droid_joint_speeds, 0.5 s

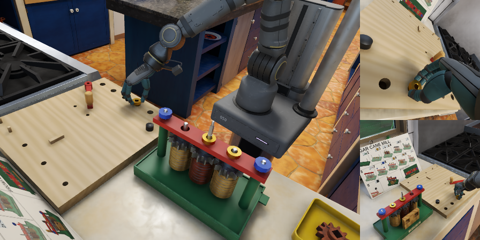R joints 3 10 -35 122 43 18 -48, 432 -223 45, 0 0 -100, 91 -42 0, 21, tips 13 22 104, 17 55 105, 3 56 105. Torso joints 532. Base. Camera 846 267 471, -63 -48 -61, -67 74 11

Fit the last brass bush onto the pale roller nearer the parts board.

[-0.08, -0.05, -0.08, -0.02, -0.19, 0.05, 0.18, 0.92, 0.000, 0.000, 0.000, 0.000, 0.000, 0.000, 0.000, 0.000, 0.000, 0.000, 0.000, 0.000, 0.000]
